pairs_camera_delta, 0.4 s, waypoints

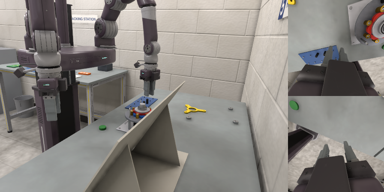R -293 56 635, -4 95 31, 22 31 -93, 50. L 26 -15 998, -5 95 31, -75 17 -64, 24. Base. Camera 409, 4 -95 -31

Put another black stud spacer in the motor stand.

R: position x=+0 y=+0 z=+0 | L: position x=-18 y=+22 z=+102 rotation rx=+0.0 ry=-2.2 rz=-0.6 | base forward=+0 left=+0 turn_left=+0.0
